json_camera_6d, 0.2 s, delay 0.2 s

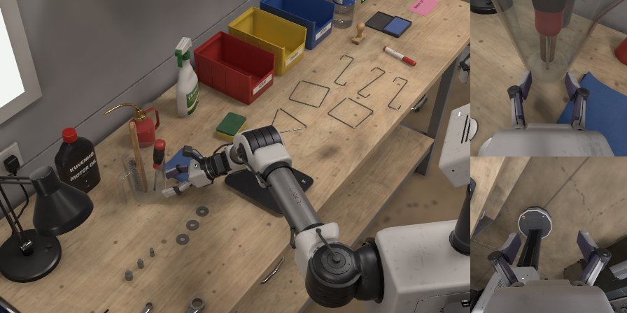R 618 -193 1691, 1 71 71, 99 -10 9, 96. L -194 78 1965, -89 32 34, 1 -71 70, 60. Camera 1479, -1 -71 -71
{"right": {"position": [0.618, -0.193, 1.691], "rotation": [-0.136, -0.699, 0.702, 0.991, -0.102, 0.090], "gripper": 0.096}, "left": {"position": [-0.194, 0.078, 1.965], "rotation": [-0.465, -0.626, -0.626, 0.011, -0.711, 0.703], "gripper": 0.060}}

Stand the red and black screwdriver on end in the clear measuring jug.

{"right": {"position": [0.617, -0.193, 1.691], "rotation": [-0.136, -0.700, 0.701, 0.991, -0.102, 0.090], "gripper": 0.096}, "left": {"position": [-0.218, 0.079, 1.965], "rotation": [-0.465, -0.626, -0.626, 0.011, -0.711, 0.703], "gripper": 0.060}}
